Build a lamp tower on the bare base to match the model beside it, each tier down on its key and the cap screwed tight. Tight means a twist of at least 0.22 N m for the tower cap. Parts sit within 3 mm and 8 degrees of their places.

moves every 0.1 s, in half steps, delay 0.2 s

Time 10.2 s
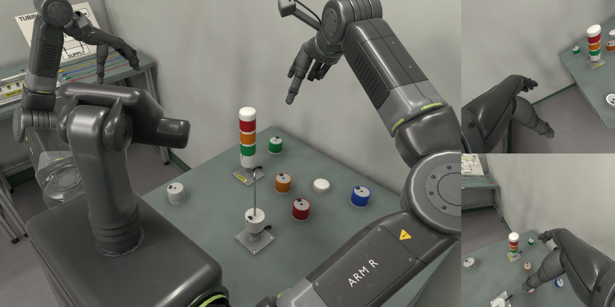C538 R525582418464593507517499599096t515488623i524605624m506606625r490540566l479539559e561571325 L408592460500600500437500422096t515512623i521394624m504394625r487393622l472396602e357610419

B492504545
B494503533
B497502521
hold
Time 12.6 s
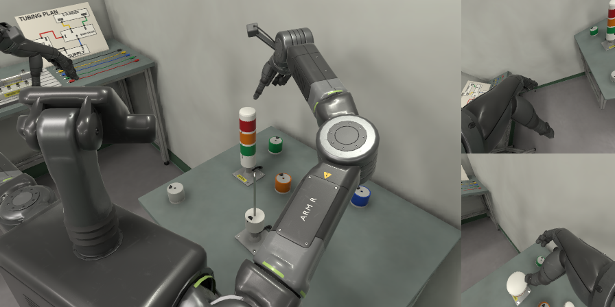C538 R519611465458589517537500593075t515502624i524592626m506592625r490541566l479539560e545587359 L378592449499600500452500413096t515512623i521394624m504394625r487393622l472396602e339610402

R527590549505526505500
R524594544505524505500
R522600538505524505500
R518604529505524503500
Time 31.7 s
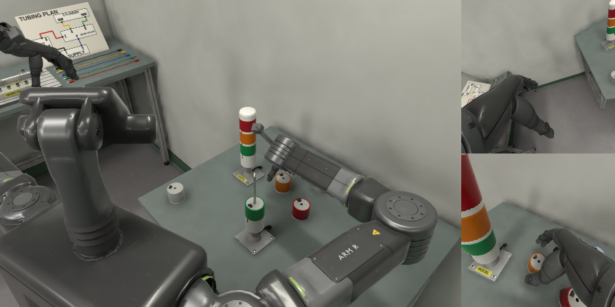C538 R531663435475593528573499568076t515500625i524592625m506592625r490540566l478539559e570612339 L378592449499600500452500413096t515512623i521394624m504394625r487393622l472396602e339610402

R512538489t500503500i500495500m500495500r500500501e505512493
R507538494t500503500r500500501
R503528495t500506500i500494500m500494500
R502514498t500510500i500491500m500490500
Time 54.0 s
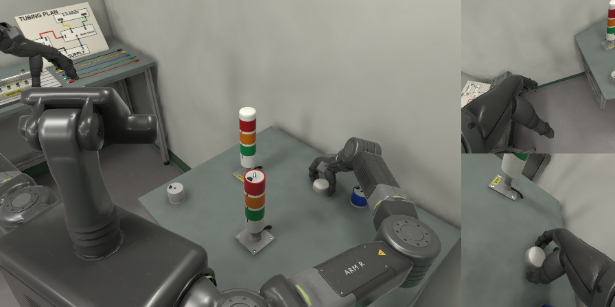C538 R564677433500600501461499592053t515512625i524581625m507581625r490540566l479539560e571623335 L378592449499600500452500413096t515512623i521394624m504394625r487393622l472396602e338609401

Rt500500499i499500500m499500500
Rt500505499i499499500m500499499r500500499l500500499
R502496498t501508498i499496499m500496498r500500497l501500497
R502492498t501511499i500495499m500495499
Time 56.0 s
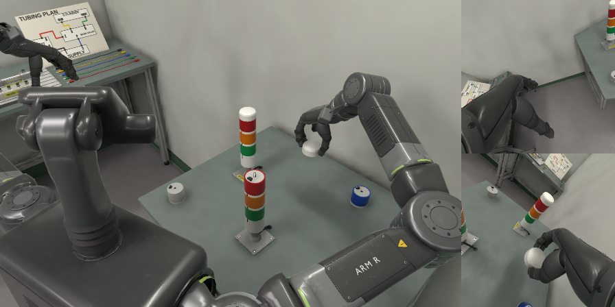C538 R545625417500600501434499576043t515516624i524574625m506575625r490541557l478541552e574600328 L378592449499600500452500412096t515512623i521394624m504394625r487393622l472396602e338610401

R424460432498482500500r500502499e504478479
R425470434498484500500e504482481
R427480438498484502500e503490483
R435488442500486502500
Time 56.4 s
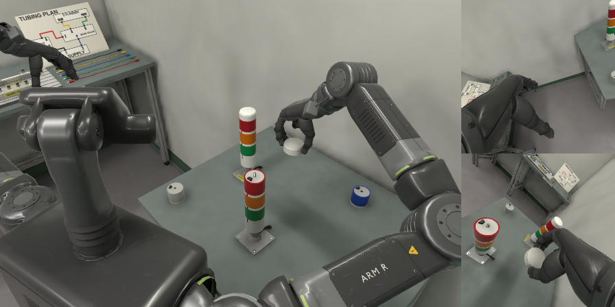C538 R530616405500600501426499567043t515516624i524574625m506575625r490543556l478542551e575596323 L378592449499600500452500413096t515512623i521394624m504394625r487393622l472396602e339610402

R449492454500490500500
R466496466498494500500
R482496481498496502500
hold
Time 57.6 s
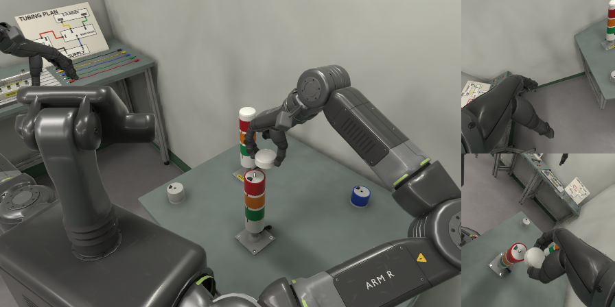C538 R514614391499600501420499560043t516516624i524574625m506575625r490543555l478542551e576595320 L378592449499600500452500413096t515512623i521394624m504394625r487393622l472396602e338610401

R486510484
R496512493e501498496
R502514498 Le503502503
R502512498
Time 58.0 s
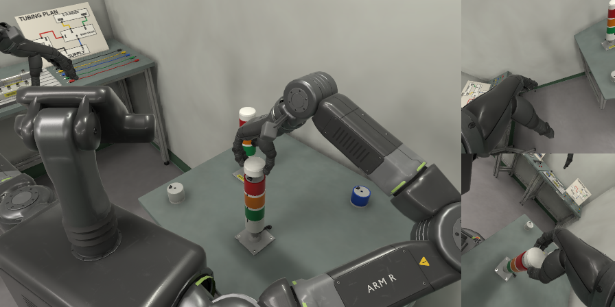C538 R509615387499600501420499560043t516516624i524574625m506575625r490543555l478542551e576595319 L378592448499600500452500413096t515512623i521394624m504394625r487393622l472396602e338609401

R502512498
R502510498500506500500
R502508498500544500500
R501502496500584498500e496450462
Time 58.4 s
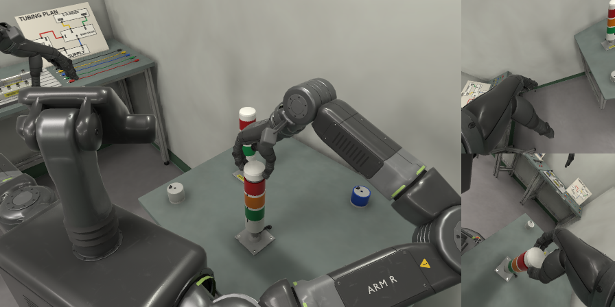C538 R509618387499600501420499560043t516516624i524574625m506575625r490543555l478542551e577596318 L378592449499600500452500413096t515512623i521394624m504394625r487393622l472396602e338610401

R501500496500606498500e487430466
R501500496500608500500e476426485
R501500496500610500500
R501500496500612500500
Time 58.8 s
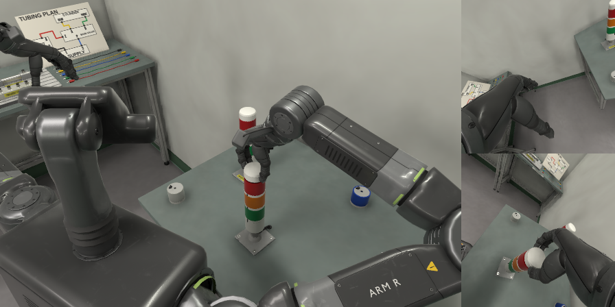C538 R509619387500600500464500593043t515517624i524575625m506575625r490543555l478542551e575585312 L378592448499600500452500413096t515512623i521394624m504394625r487393622l472396602e339610402

R499500496500616498500t502510499i499493499m500493498
R499500496500618498500e419406562
R499500496500620498500e403404562
R499500496500620498500e399420562
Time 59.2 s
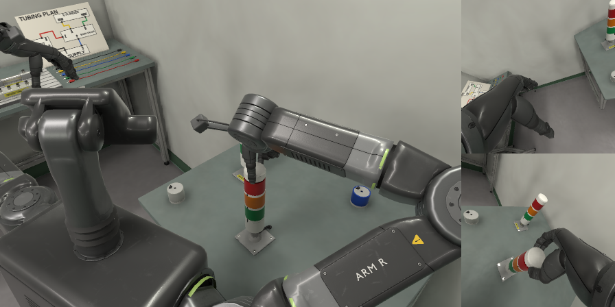C538 R509619387500600500540500591043t515517624i524575625m506575625r490543555l478542551e564569321 L378592449499600500452500413096t515512623i521394624m504394625r487393622l472396602e339610402

R499500496500620498500e399440562
R499498496498620498500e394442551
R501498496498620498500e403456545
R499498496500620498500e417474544
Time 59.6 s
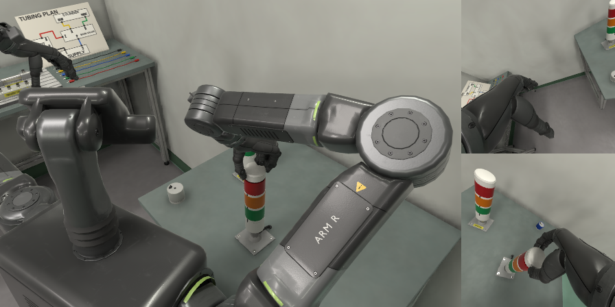C538 R509619387501600500595499532043t515517624i524575625m506575625r490543555l478542551e544555332 L378592449499600500452500413096t515512623i521394624m504394625r487393622l472396602e339610402

R500498498500592498500e439486531
R500498498500546500500
hold
hold
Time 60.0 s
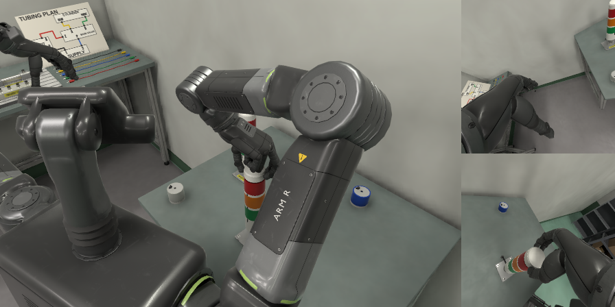C538 R509619387501600499593499463043t516517624i524575625m506575625r490543555l478542551e532551337 L378592449499600500452500413096t515512623i521394624m504394625r487393622l472396602e339610402

hold
R502500498t500508499i499495499m500495499
R503502495500490500500t500502500i500499500m500499500
R503502495500454500500t500499500i500501500m500501500
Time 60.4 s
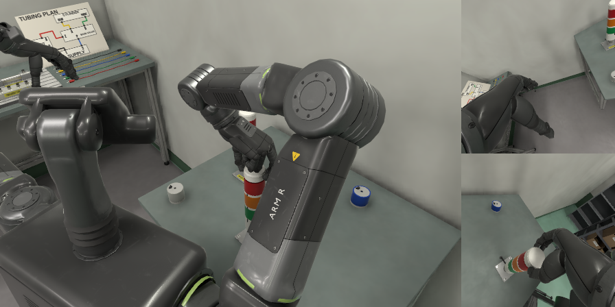C538 R509619387501600499592499461043t516517624i524575625m506575625r490543555l478542551e532551337 L378592449499600500452500413096t515512623i521394624m504394625r487393622l472396602e339610402

R503500497500412500500
R503500497500390500500t499499500i500501500m500501500e559508453
R502500498500382500500t499499500i500501500m500502500e574516443
R502498498500382500500t499495500i500506500m500506500r500499501l500500501e583530439
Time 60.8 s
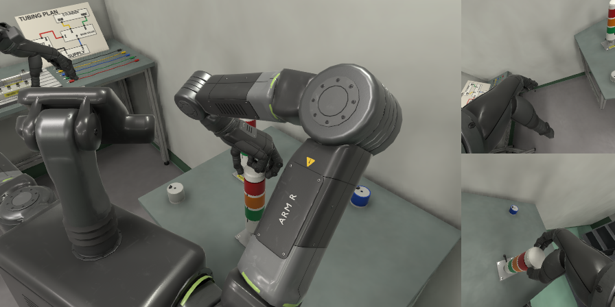C538 R509619387501600499599499511047t516514624i524577625m506576625r490543555l478542551e540552331 L378592449499600500452500413096t515512623i521394624m504394625r487393622l472396602e339610402

R502498498500382502500t499490500i500511500m500510500r500498504l500499504e595550437
R502498498500382502500t500492500i500510500m500509500l501497504e598566434
R502498498502382502500t500496500i500506500r500498506l501498505e593578437
R502498500502384500500i499501500r500500504l500500503e582586444
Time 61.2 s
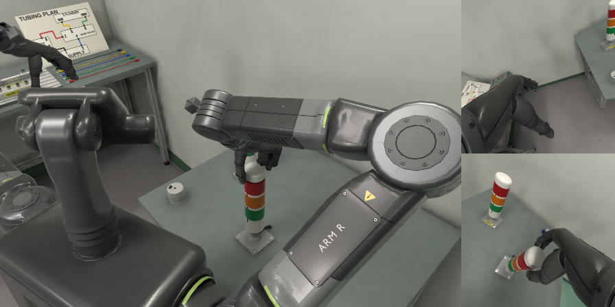C538 R509619386501600499560500580064t515507624i524586625m506585625r490541559l478540554e558561319 L378592448499600500452500413096t515512623i521394624m504394625r487393622l472396602e339610402

R502500500500386500500r500500503l500500503e568588455
R502500500500388502500r500500502l500500503e556592474
R502498502500390502500r500500502e550606504
R502498500500392502500e538616535 Le500500498
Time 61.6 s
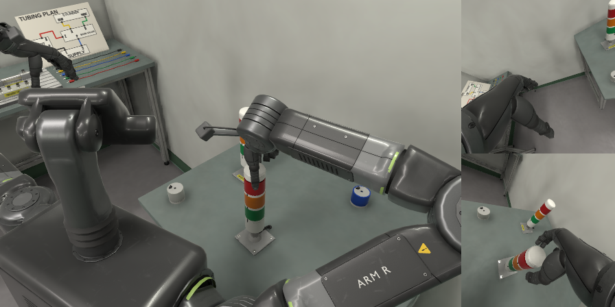C538 R509619386501600501484500599066t515506624i523587625m506587625r490541563l478539558e572578310 L378592448499600500452500413096t515512623i521394624m504394625r487393622l472396602e339610402

R504502499498390502500t500501500m500499500r500499502e521600549
R504502499498386502500t500506500i500494500m500494500
R502500500500382500500t500512500i500489500m500488500
R500500498500410502500t500512500i500488500m500488500
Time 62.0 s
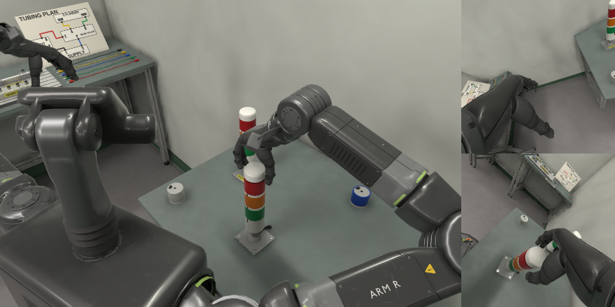C538 R510619386500600501420500560064t515507624i523586625m506586625r490540565l478539559e577597318 L378592449499600500452500413096t515512623i521394624m504394625r487393622l472396602e338610401

R500498498500456502500t500509500
R501498496500518500500i500498499m500498499
R503498493500572498500t501516497i499494499m500494498r500501498l501500498e513472448
R503498495500602500500t502528493i499488498m500488496r500500497e514458432
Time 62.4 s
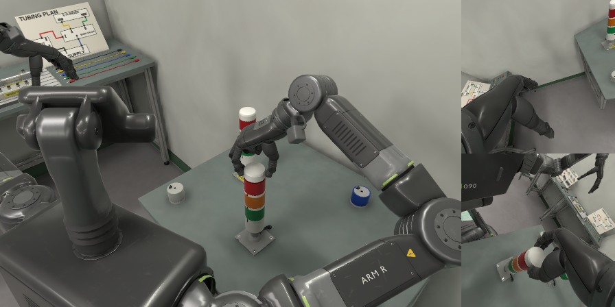C538 R510619387499600501404499529045t515516625i524577626m506577626r490540566l478539559e576601325 L378592449499600500452500412096t515512623i521394624m504394625r487393622l472396602e339610401

R501498496500608500500i499487498m500486496l501500497
R500498498500608500500t503526493i499482497m499482495r500500497
R500498498500610500500t503524494i498483497m499483496r500500497l500500498
R502498498502610500500t503521495i498486498m500485497l500500498
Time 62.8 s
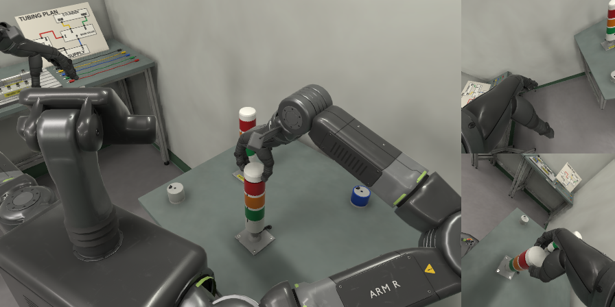C538 R510619386500600500447500585042t514520624i524577625m506577625r491540563l479539556e577592314 L378592448499600500452500413096t515512623i521394624m504394625r487393622l472396602e339610402

R502498498502610500500t503519496i498488498m500488497r499500497l500500498e462422524
R502498498500614500500t502516497i499490499m500490498l500501498e448414544
R502498498500616498500t501514498i499491499m500491498r500501497l500501498e433412559
R502498498500618498500t500512498i499492499m500492498r500501498l500501498e421418570
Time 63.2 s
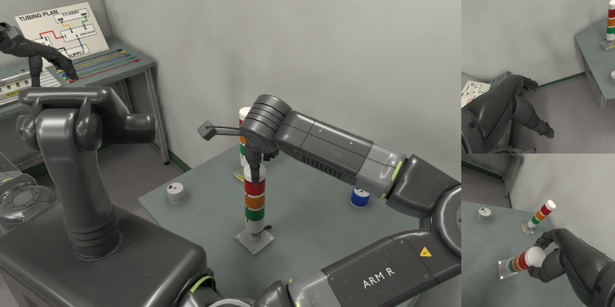C538 R509619386500600500522500598042t516519624i524576626m506576625r490540559l479540554e570578318 L378592448499600500452500412096t515512623i521394624m504394625r487393622l472396602e339610401

R502498498500620498500t500511498r500501498l500501498e408418567
R502500498500618498500i499493499m500493499r500501499e392410552
R502500498500618498500t501511498m500494499l500501499e386416539
R501498496500620498500t501512498r500502499e384428533
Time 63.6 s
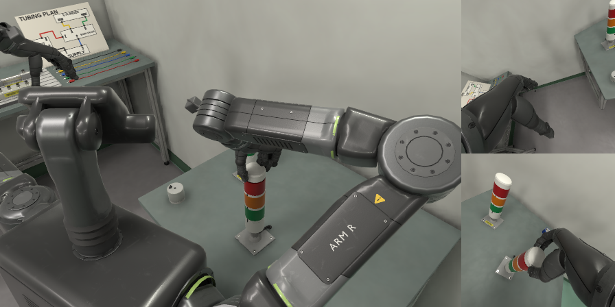C538 R509619387500600500586500551043t515518624i524576626m506576625r490541557l478541552e553561329 L378592449499600500452500413096t515512623i521394624m504394625r487393622l472396602e339610402

R503498497500618500500t501514498m500493498e401454535
R503498497500606500500t500510499i499495499m500495499r500501500e428480536
R503498497500566500500t500503500i500499500m500499500r500499500
R503498497500512500500t500499500i500501500m500501500
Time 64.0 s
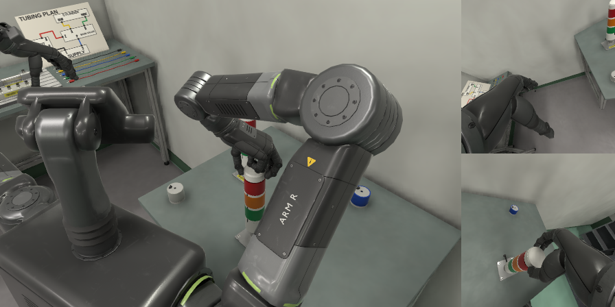C538 R509619387501600499596499472043t516517625i524575626m506575625r490543556l478542551e534551336 L378592449499600500452500412096t515512623i521394624m504394625r487393622l472396602e339610402

R503498497500452500500i500502500m500502500r500499500
R502500498500410500500i500501500m500501500
R501500496500388500500t500501500i500501500m500501500e561508452
R501498496500382500500t499497500i500505500m500505500e574518443
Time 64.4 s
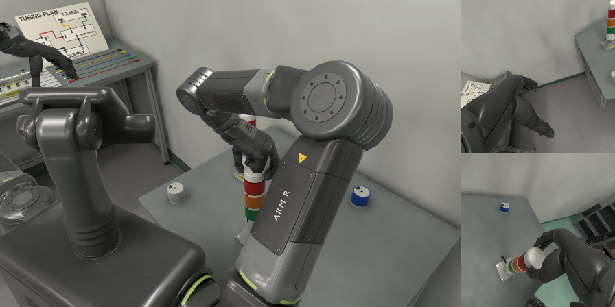C538 R509619387501600499600499492047t516514625i524577626m506577625r490541556l478542551e537552334 L378592449499600500452500413096t515512623i521394624m504394625r487393622l472396602e339610402

R502498498502380500500t499491500i500510500m500510500r500498503l500498504e587534437
R500498500500380502500m500510500r500499506l500499503e595552437
R500498500500380502500i499506500l501498506e597566436
R502498500500382502500t500498500r500500503e593578437
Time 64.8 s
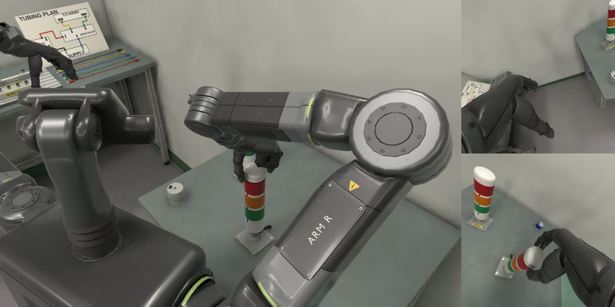C538 R509619386501600499573500568062t515508625i524585626m506585626r491540559l478540554e554558322 L378592448499600500452500413096t515512623i521394624m504394625r487393622l472396602e339610402

R502500498502384502500r500500502l500500503e582588444
R502500498502386502500r500500502l500500502e568590455
R500498498502388502500l500500502e556592474
R500496500500390502500r500500502e546608507
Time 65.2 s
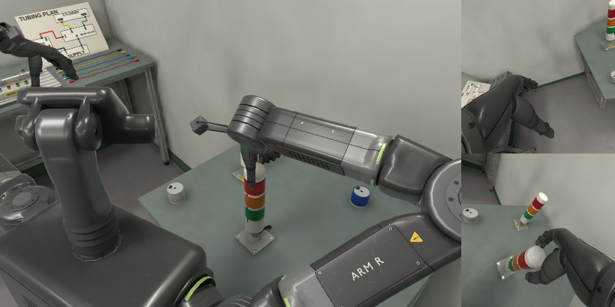C538 R509619386501600500501500600067t515506625i523587626m506588626r491540563l478540558e570574311 L378592448499600500452500413096t515512623i521394624m504394625r487393622l472396602e338610401

R502498502500392502500r500500502e535616538
R504500501498388502500t500499500m500499500e519598551
R504498501500386502500t500505500i500494500m500493500e500562559
R502500498500384502500t500510500i500489500m500488500e487544572
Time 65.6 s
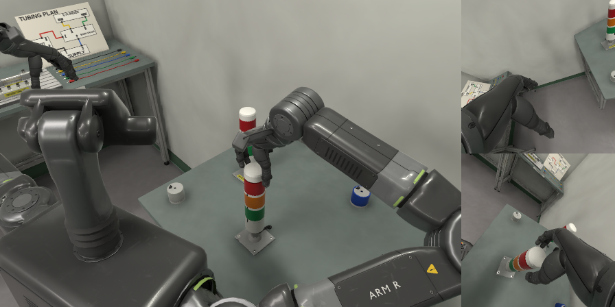C538 R510619386501600501432500573067t515506625i523587626m506588626r491540566l479539559e577595316 L378592449499600500452500413096t515512623i521394624m504394625r487393622l472396602e338610401

R500500498500414502500i500489500m500488500e486528558
Rt500509500i500496500m500495500
R503498497500522500500t500498500i500498500
R503498495500576498500t500505499i500496499m500496498r500500499l500500499
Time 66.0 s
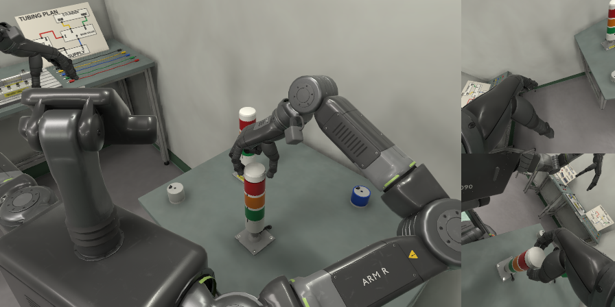C538 R510619387499600501403499524047t515515625i523577626m506577626r491540566l479539559e575601326 L378592449499600500452500413096t515512623i521394624m504394625r487393622l472396602e338610401

R503498495500604500500t501517497i499489498m500490497r500500497l500500497
R503498495502610500500t502530493i498484497m499484495l501500497e506454441
R503498497502610500500t502526494r500500497e495442458
R502498498500610500500t502526493i498482496m500482495r500500497l501501498e486436481
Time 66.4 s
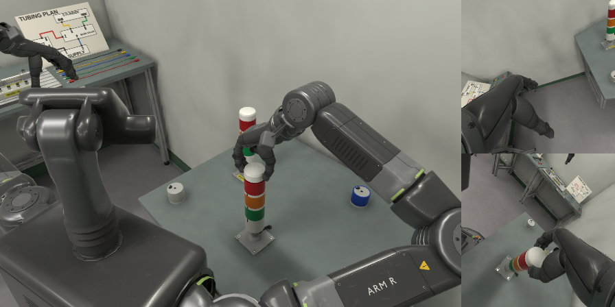C538 R510619386500600501434500575043t515519624i524576625m506577625r491540563l479539557e577595316 L378592448499600500452500413096t515512623i521394624m504394625r487393622l472396602e338610401

R502498498500610500500t501522495i499483497m500484496l500500498e475432505
R503498497500612500500t501519495i499485497m500485496r499500497l500500498e461424529
R503498497502614498500t501516496i498487498m500487497r499500497l500500498e447416548
R503498497502618498500t500515497i498489498m500489497l500501498e431414562
